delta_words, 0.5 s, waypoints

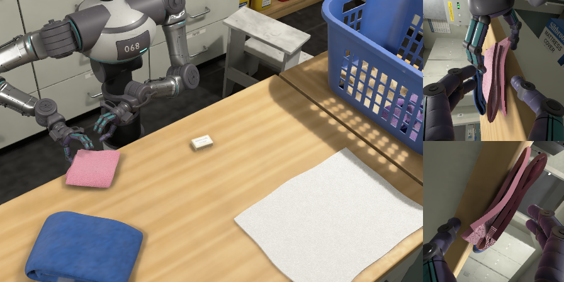R -291 1065 984, 67 24 -70, 51 -83 21, 62, tips 0 -37 96, 8 36 97, -8 36 97. L -250 1043 1048, -54 19 -82, 10 98 16, 32, tips 0 22 96, 8 -21 97, -8 -21 97. Camera 1076, 4 71 70, 100 -5 0

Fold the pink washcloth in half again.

R right 1 up 1 near 2 tipaway 0 close 10t500506500i500496500m500495500 L right 0t500500500i500501500m500500500
